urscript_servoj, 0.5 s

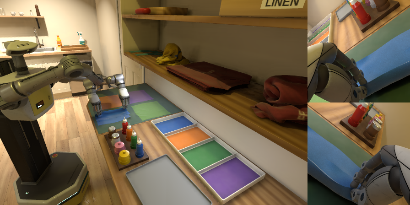R joints 119 9 -106 90 -81 92 -25, 471 71 43, 5 -8 -100, 52 -85 9, 0, tips 18 47 132, 25 61 134, 6 58 134, -11 47 60. L joints 47 53 -36 113 75 -67 -1, 644 169 45, 5 -7 -100, -53 85 -9, 0, tips 18 -47 132, 25 -61 135, 6 -56 134, -11 -47 60. Torso joints 578. Base. Camera 902 -1002 699, -2 89 -46, 100 3 2
servoj([2.0740, 0.1487, -1.8508, 1.5791, -1.4108, 1.6082, -0.4348]) # right
rq_move(255) # right
set_thumb([0.018, 0.047, 0.132]) # right
set_index([0.025, 0.061, 0.134]) # right
set_middle([0.006, 0.058, 0.134]) # right
set_ring([-0.011, 0.047, 0.060]) # right
servoj([0.8214, 0.9287, -0.6323, 1.9746, 1.3084, -1.1639, -0.0104]) # left
rq_move(255) # left
set_thumb([0.018, -0.047, 0.132]) # left
set_index([0.025, -0.061, 0.135]) # left
set_middle([0.006, -0.056, 0.134]) # left
set_ring([-0.011, -0.047, 0.060]) # left
set_torso([0.578])
set_base([0.000, 0.000, 0.0000])

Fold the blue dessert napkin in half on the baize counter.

servoj([2.0470, 0.1697, -1.8503, 1.6033, -1.4226, 1.5720, -0.4237]) # right
set_thumb([0.018, 0.056, 0.128]) # right
set_index([0.024, 0.056, 0.133]) # right
set_middle([0.006, 0.053, 0.132]) # right
set_ring([-0.011, 0.046, 0.061]) # right
servoj([0.8429, 0.9016, -0.6723, 1.9518, 1.2872, -1.1926, -0.0019]) # left
set_thumb([0.018, -0.057, 0.128]) # left
set_index([0.025, -0.056, 0.133]) # left
set_middle([0.006, -0.052, 0.132]) # left
